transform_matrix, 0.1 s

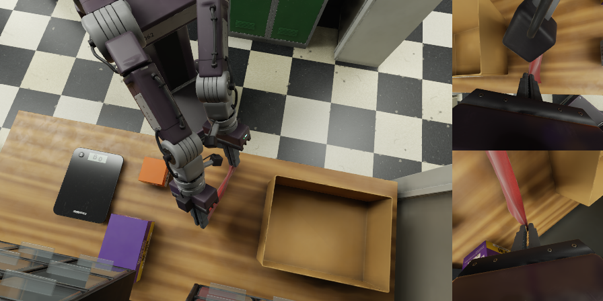R 695 -276 117, 50 -23 -83, 82 44 37, 8. L 606 -109 115, 44 -8 -90, -82 -45 -36, 2. Camera 740 -224 864, -22 15 -96, 56 83 0
right matrix: -0.280 0.818 0.503 0.695 0.869 0.438 -0.229 -0.276 -0.408 0.373 -0.834 0.117; gripper: 0.008
left matrix: 0.373 -0.818 0.438 0.606 -0.891 -0.447 -0.078 -0.109 0.259 -0.361 -0.896 0.115; gripper: 0.002

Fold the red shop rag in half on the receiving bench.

right matrix: -0.130 0.821 0.557 0.714 0.913 0.318 -0.256 -0.273 -0.387 0.475 -0.790 0.132
left matrix: 0.231 -0.818 0.527 0.647 -0.940 -0.326 -0.094 -0.096 0.249 -0.474 -0.845 0.130; gripper: 0.001
